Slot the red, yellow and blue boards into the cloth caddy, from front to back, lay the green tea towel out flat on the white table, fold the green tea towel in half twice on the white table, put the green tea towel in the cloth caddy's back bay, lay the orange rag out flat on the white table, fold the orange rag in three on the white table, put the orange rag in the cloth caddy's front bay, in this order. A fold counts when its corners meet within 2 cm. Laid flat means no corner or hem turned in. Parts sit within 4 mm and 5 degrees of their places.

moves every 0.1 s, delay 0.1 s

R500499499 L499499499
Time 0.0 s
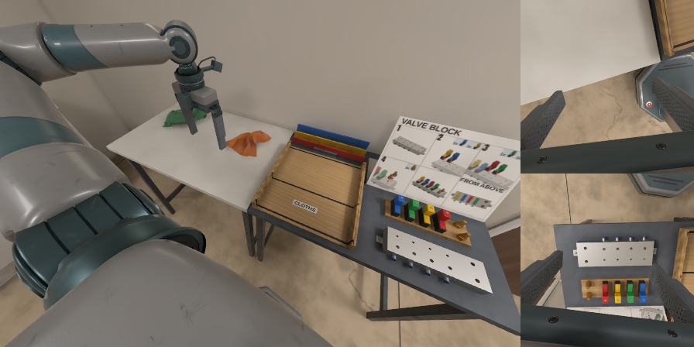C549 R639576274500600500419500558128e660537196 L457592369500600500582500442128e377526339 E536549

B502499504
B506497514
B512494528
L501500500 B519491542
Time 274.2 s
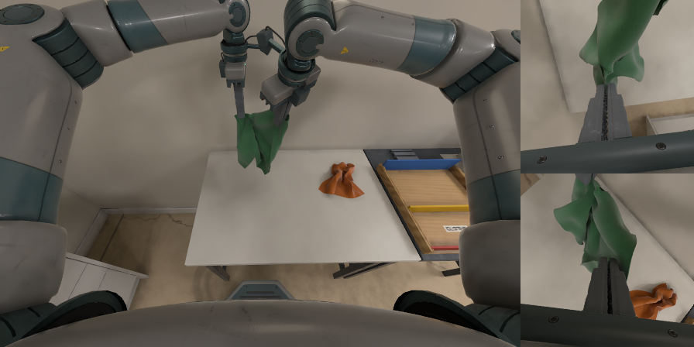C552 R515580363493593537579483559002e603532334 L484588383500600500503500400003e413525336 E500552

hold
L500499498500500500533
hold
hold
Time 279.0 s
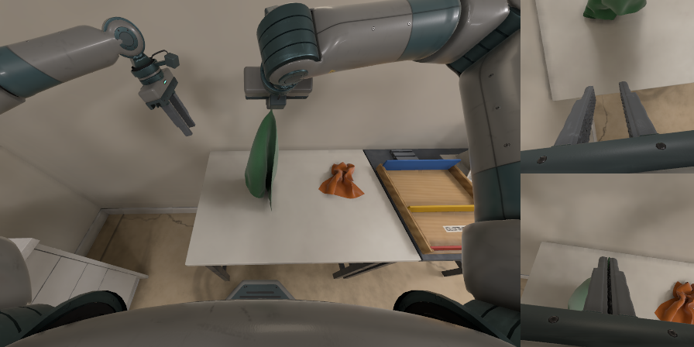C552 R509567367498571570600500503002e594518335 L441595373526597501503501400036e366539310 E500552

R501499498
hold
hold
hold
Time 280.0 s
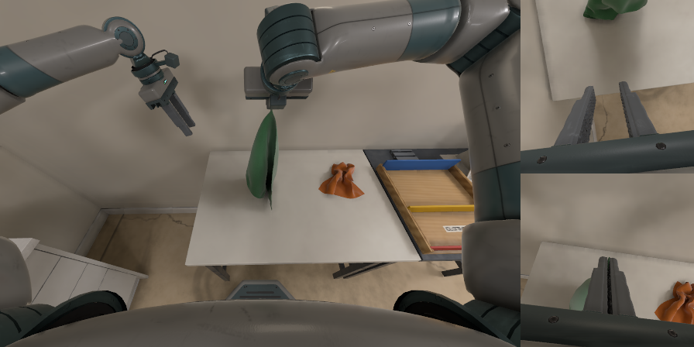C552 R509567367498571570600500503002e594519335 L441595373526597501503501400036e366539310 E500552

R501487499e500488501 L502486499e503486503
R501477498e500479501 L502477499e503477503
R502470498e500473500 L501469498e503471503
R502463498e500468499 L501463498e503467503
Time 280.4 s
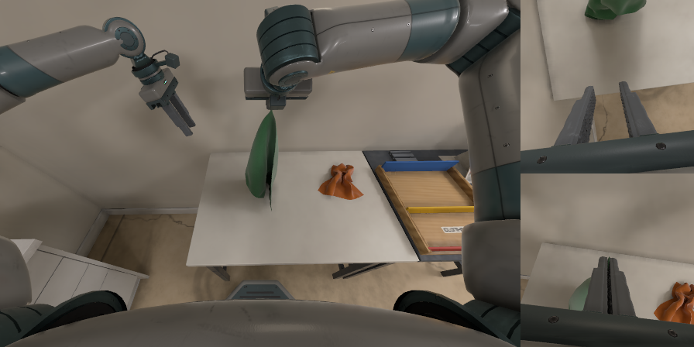C552 R509568367498571570600500503002e594519334 L441596373526597501503501400036e366539310 E500552

R502461498e500467499 L501461498e503467503
R501463498e500468500 L501464499e503468503
R501467499e500470500 L501467499e503469503
R501469499e500472501 L501469499e503470503
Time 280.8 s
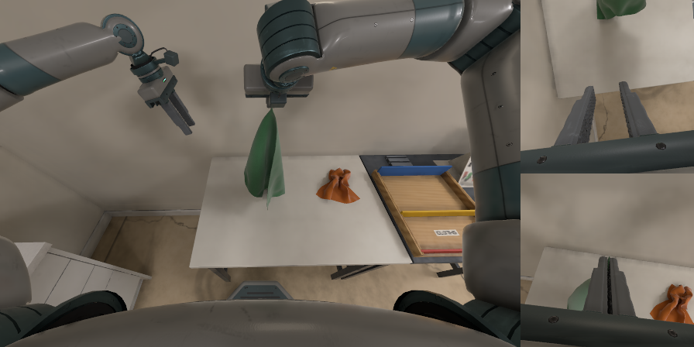C552 R509566367498571570600500503002e594518334 L441594373526597501503501400036e366538310 E500552

R501469499e500472501 L501469499e503470503
R501472498e500473501 L501471498e502471503
R501477498e500478502 L501477498e502476503
hold
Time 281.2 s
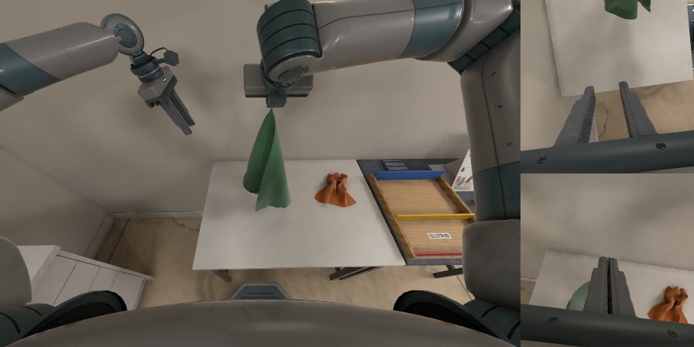C552 R509566367498571570600500503002e594518334 L441594373526597501503501400036e366538310 E500552

hold
hold
hold
hold
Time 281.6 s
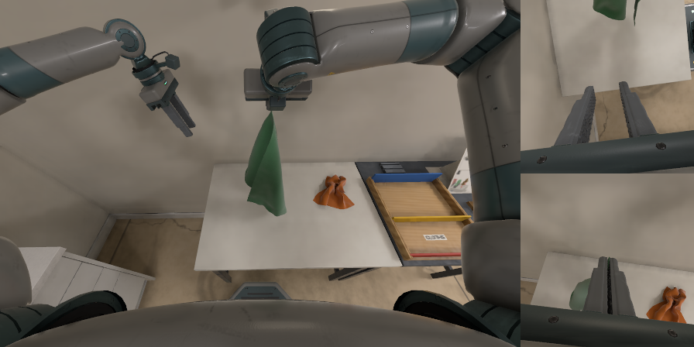C552 R509568367498571570600500503002e593519335 L441596373526597501503500400036e366539310 E500552

R502498498
hold
hold
hold
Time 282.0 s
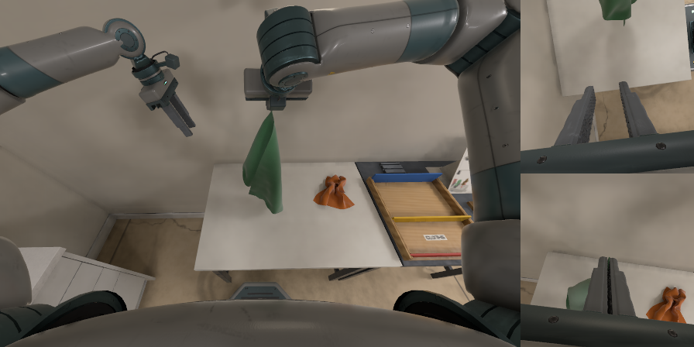C552 R509568367498571570600500503002e594519335 L441596373526597501503501400036e366539310 E500552

hold
hold
hold
hold
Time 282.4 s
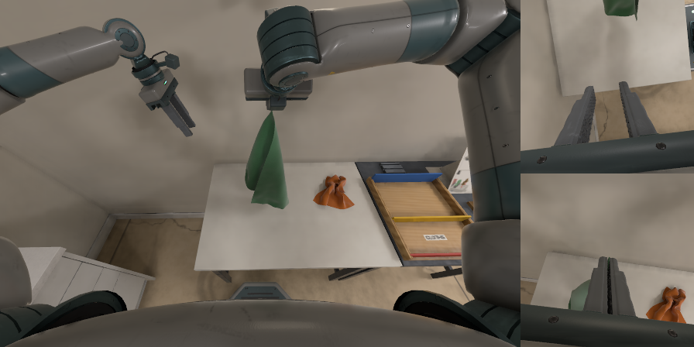C552 R509568367498571570600500503002e594519335 L441596373526597501503501400036e366539310 E500552

hold
hold
hold
hold
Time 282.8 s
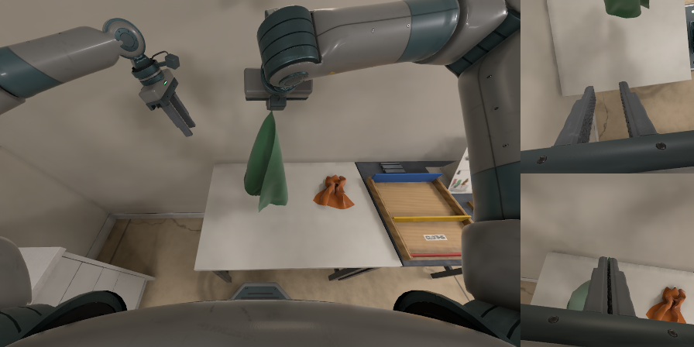C552 R509568367498571570600500503002e594519335 L441596373526597501503501400036e366539310 E500552

hold
hold
hold
hold
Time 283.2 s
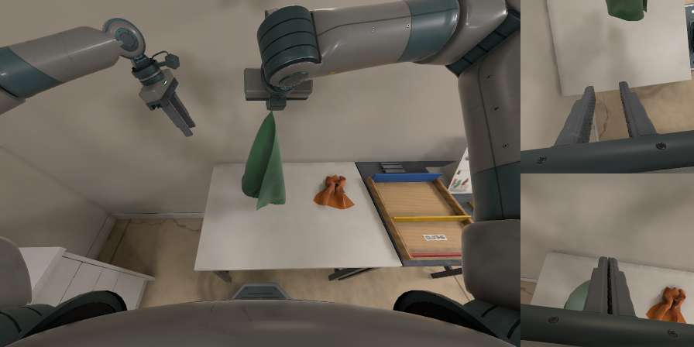C552 R509568367498571570600500503002e594519335 L441596373526597501503501400036e366539310 E500552

hold
hold
hold
hold
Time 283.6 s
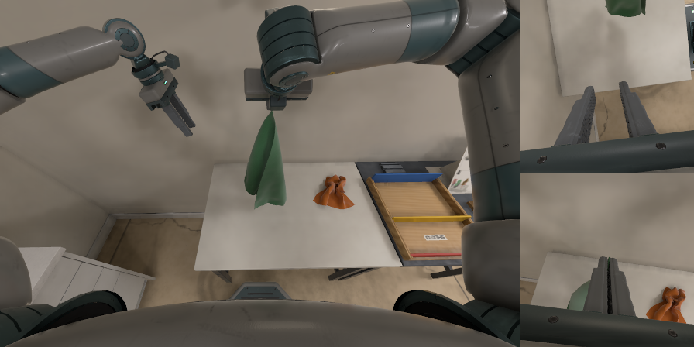C552 R509568367498571570600500503002e594519335 L441596373526597501503501400036e366539310 E500552

hold
hold
hold
hold
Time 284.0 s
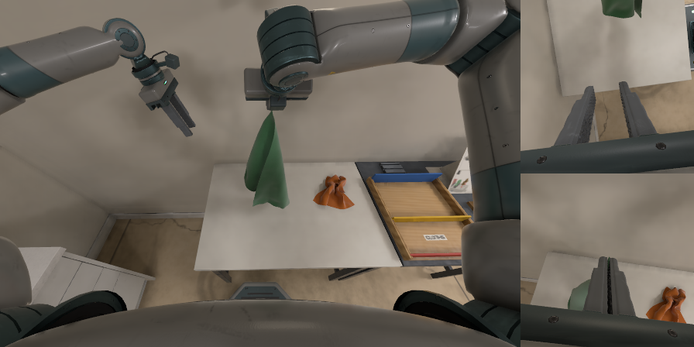C552 R509568367498571570600500503002e594519335 L441596373526597501503501400036e366539310 E500552

hold
hold
hold
hold
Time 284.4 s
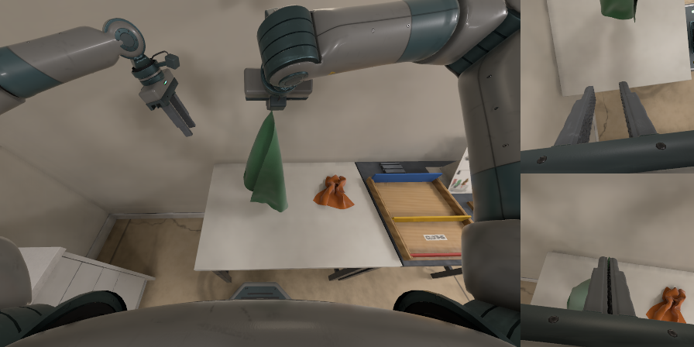C552 R509568367498571570600500503002e594519335 L441596373526597501503501400036e366539310 E500552

hold
hold
hold
hold
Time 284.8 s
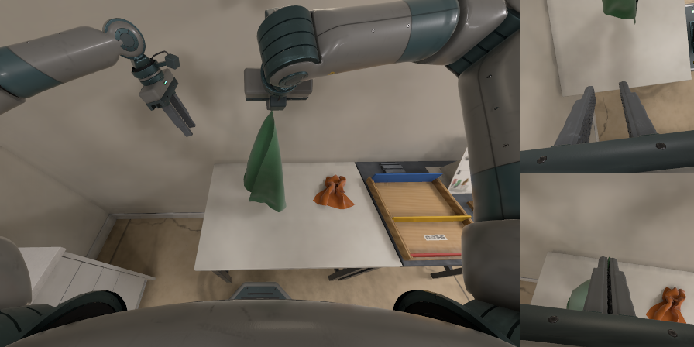C552 R509568367498571570600500503002e594519335 L441596373526597501503501400036e366539310 E500552

hold
hold
hold
hold
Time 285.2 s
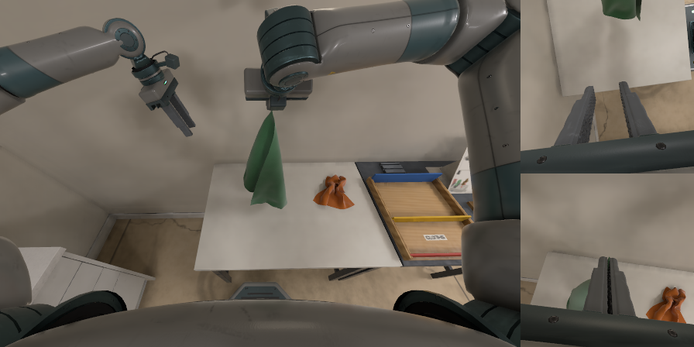C552 R509568367498571570600500503002e594519335 L441596373526597501503501400036e366539310 E500552

hold
hold
hold
hold
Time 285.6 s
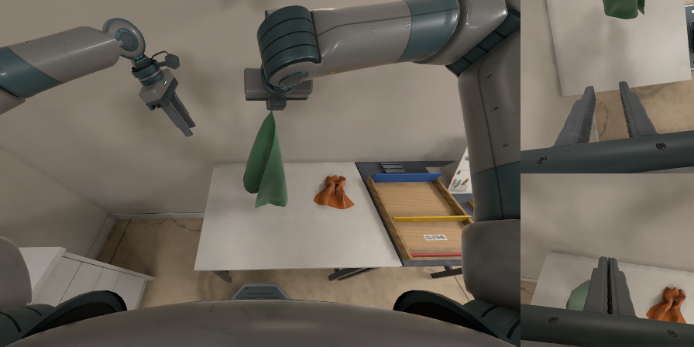C552 R509568367498571570600500503002e594519335 L441596373526597501503501400036e366539310 E500552

hold
hold
hold
hold
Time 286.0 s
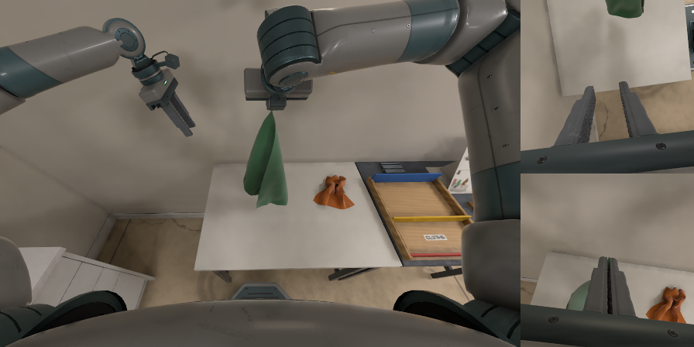C552 R509568367498571570600500503002e594519335 L441596373526597501503501400036e366539310 E500552

hold
hold
hold
hold
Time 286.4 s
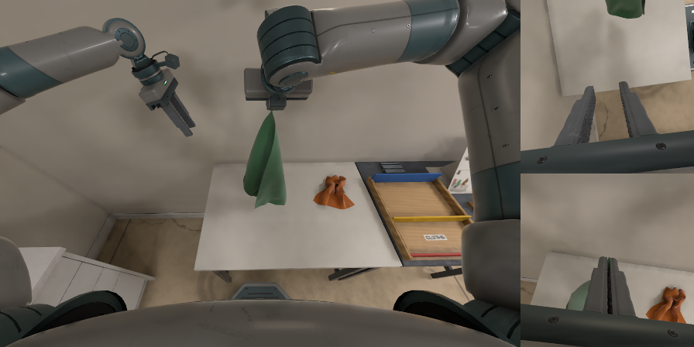C552 R509568367498571570600500503002e594519335 L441596373526597501503501400036e366539310 E500552

hold
hold
hold
hold
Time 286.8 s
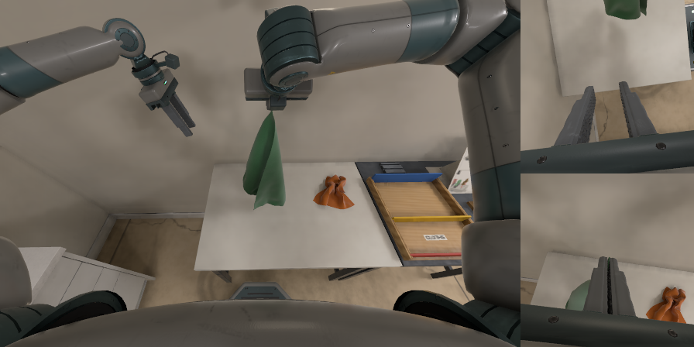C552 R509568367498571570600500503002e594519335 L441596373526597501503501400036e366539310 E500552

hold
hold
hold
hold
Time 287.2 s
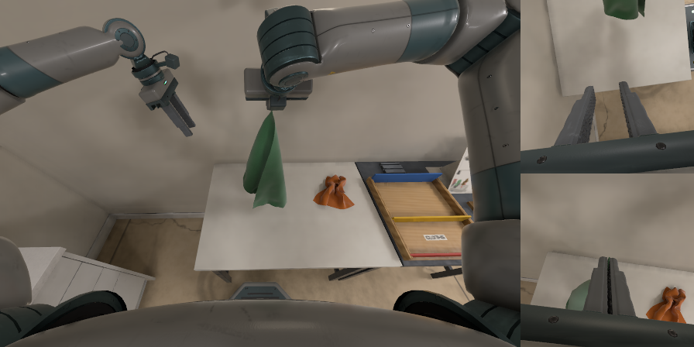C552 R509568367498571570600500503002e594519335 L441596373526597501503501400036e366539310 E500552

hold
hold
hold
hold
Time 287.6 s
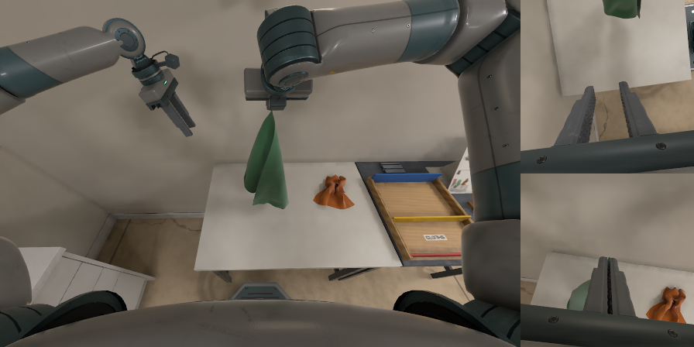C552 R509568367498571570600500503002e594519335 L441596373526597501503501400036e366539310 E500552

hold
hold
hold
hold
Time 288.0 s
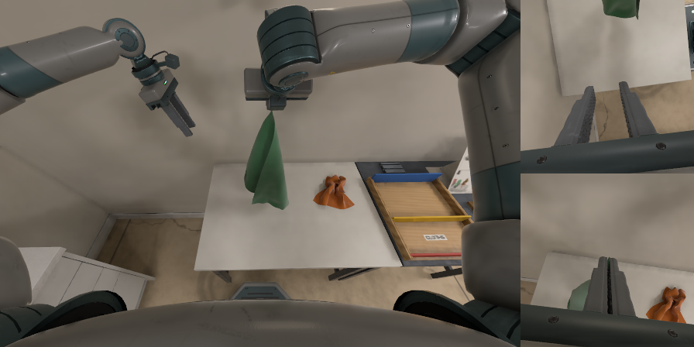C552 R509568367498571570600500503002e594519335 L441596373526597501503501400036e366539310 E500552

hold
hold
hold
hold
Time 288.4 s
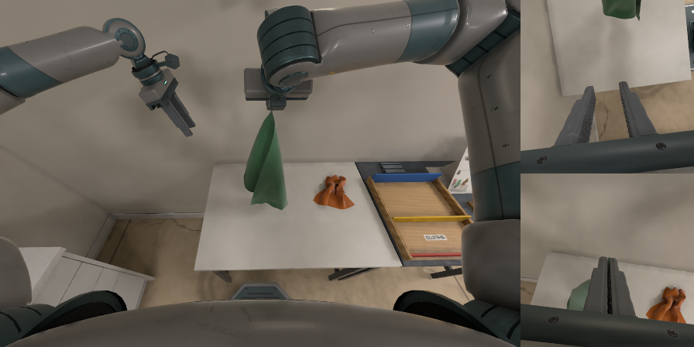C552 R509568367498571570600500503002e594519335 L441596373526597501503501400036e366539310 E500552

hold
hold
hold
hold
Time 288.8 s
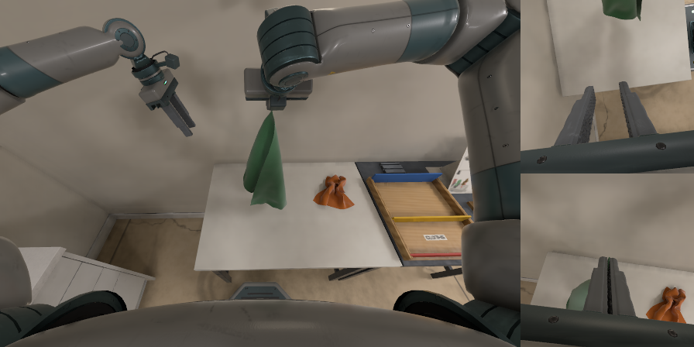C552 R509568367498571570600500503002e594519335 L441596373526597501503501400036e366539310 E500552

hold
hold
hold
hold
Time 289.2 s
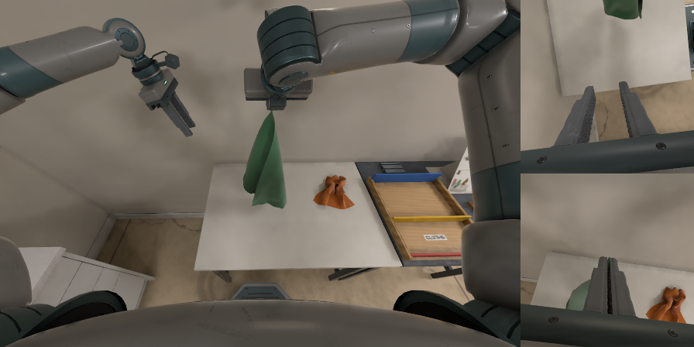C552 R509568367498571570600500503002e594519335 L441596373526597501503501400036e366539310 E500552

hold
hold
hold
hold
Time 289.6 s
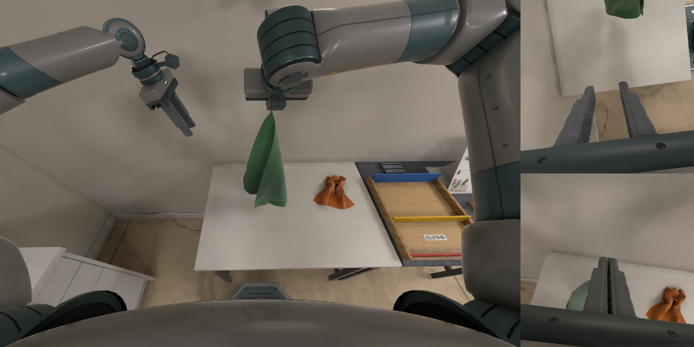C552 R509568367498571570600500503002e594519335 L441596373526597501503501400036e366539310 E500552

hold
hold
L502499498500500500514
L503501497500500499500
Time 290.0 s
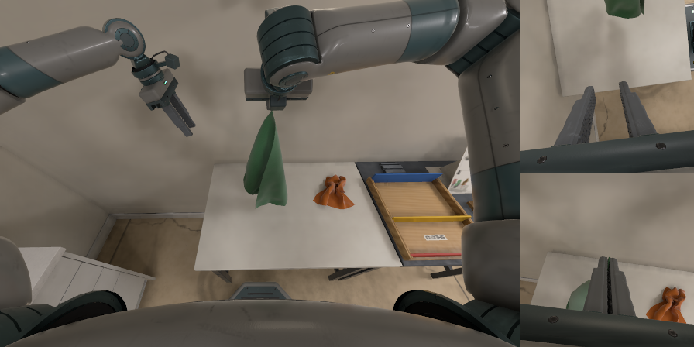C552 R509568367498571570600500503002e594519335 L441596373526597501503501400037e366539310 E500552

L504504494500500498500
L506509489500499495500
L509516483501498493500
L511524477501497489500
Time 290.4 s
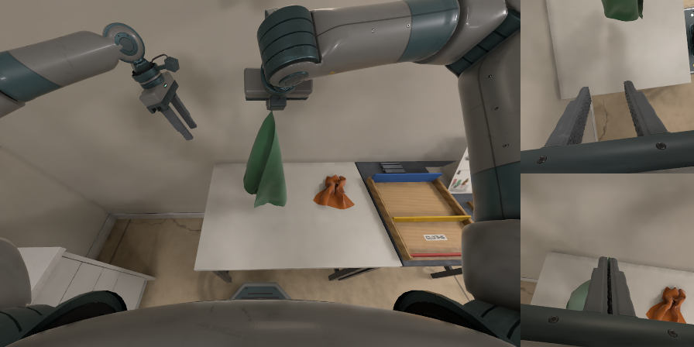C552 R509568367498571570600500503002e593519335 L442598371529596501503501400050e365540309 E500552

L514532473502497486500
L515539468502497482500
L517544463502496480500e472534463
L518547460502496479500
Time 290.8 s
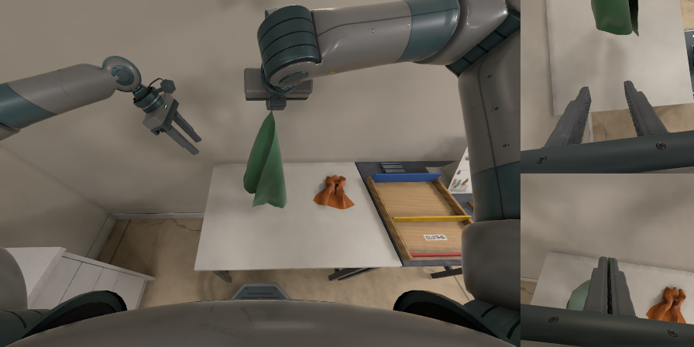C552 R509568367498571570600500503002e594519335 L446608363543590505507502400050e358548302 E500552

L520549457502495478500
L521550456502495478500
L521550456502495478500
L520549456502496478500
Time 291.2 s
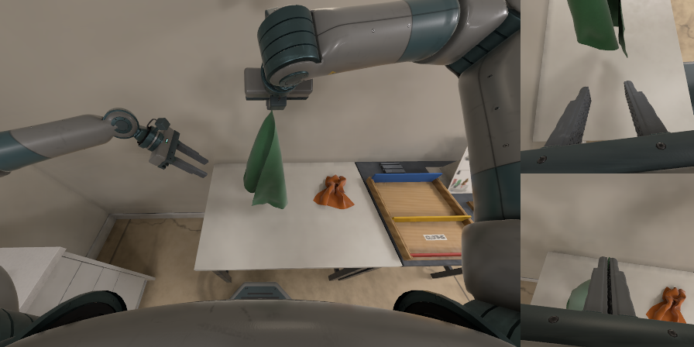C552 R509568367498571570600500503002e594519335 L452624350562578509512502401050e349559288 E500552

L519549457502496478500
L519547459502496477500
L519545464503495478500e497536473
L522545473503495480500
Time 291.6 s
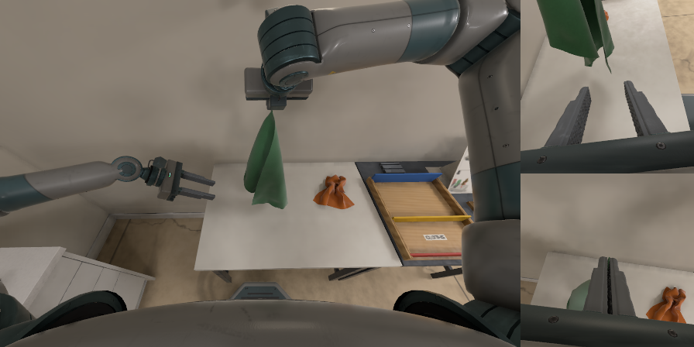C552 R509568367498571570600500503002e594519335 L459640337579560513516500401050e345570276 E500552

L524546481503495483500
L529546491503496485500
L532544498503497486500
L530538503503497488500
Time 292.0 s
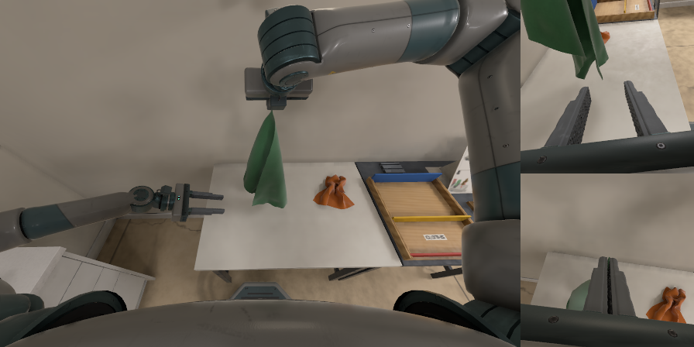C552 R509568367498571570600500503002e594519335 L467654332588543518521500402050e347585271 E500552

L526531505503497490500
R501499498501501500500 L520522504502498492500e521540493
L514514503
L509508501501499497500
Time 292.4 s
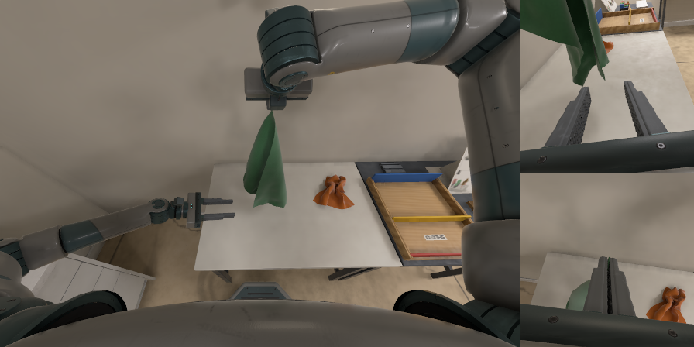C552 R509568367498571570600500503002e594519335 L474664333592533521523500403050e355604267 E500552

R501499499500500500500
L502501500
hold
hold
hold
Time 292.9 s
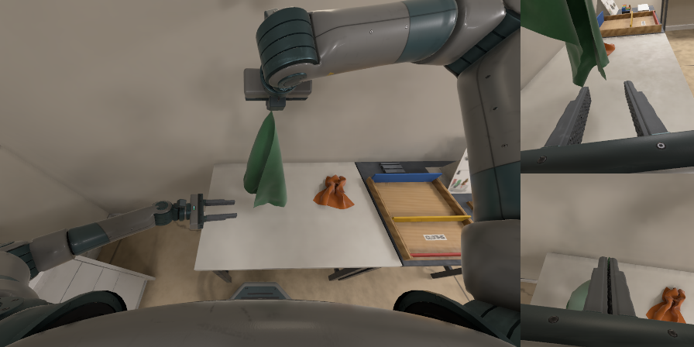C552 R509568367498571571600500503002e593519335 L476666334593531522523500403050e357608267 E500552

hold
hold
hold
hold
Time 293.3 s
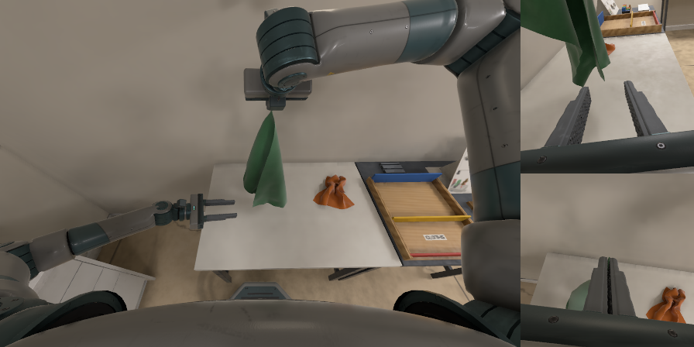C552 R509568367498571571600500503002e593519335 L476666334593531522523500403050e357608267 E500552

hold
hold
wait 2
L505500500500499500500
L509501501500498499500
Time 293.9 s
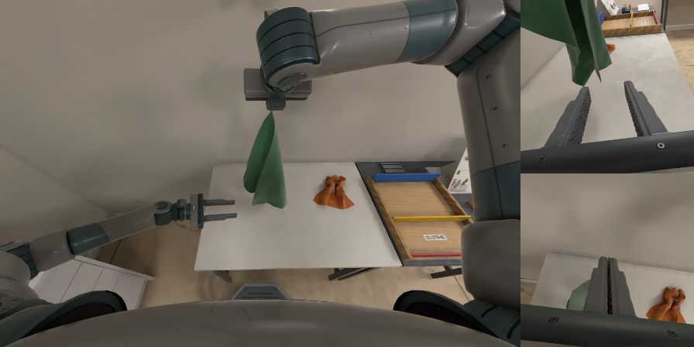C552 R509568367498571571600500503002e593519335 L476666334593531522523500403050e357608267 E500552

L516503504501497498500e513521496
L522505508501496496500
L527507511502494496500
L530508513502493495500
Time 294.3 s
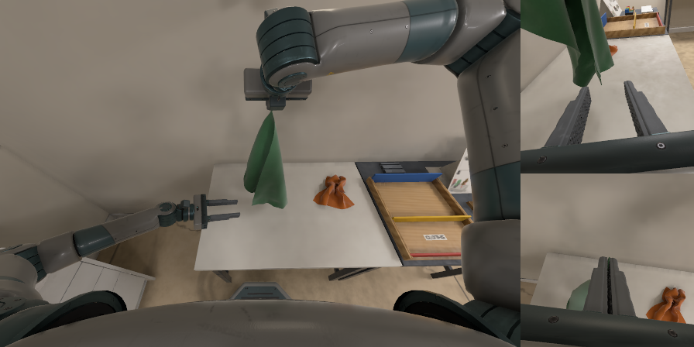C552 R509568367498571571600500503002e593519335 L479667335593529525526500403050e360612266 E500552

L531509513
L532509513
L532509511e523515519
L530508510
